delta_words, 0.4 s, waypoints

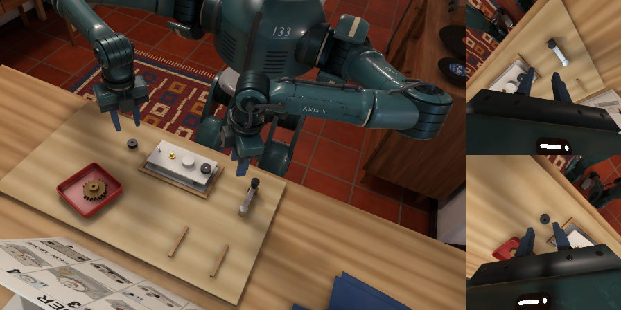R -195 641 609, 0 100 0, 89 0 46, 37. L 79 609 479, 0 100 0, 25 0 -97, 35. Base. Camera 737, 8 77 63, 99 -11 0

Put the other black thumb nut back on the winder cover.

R right 6 down 18 near 4 ccw 1 L right 22 up 1 near 10 ccw 26
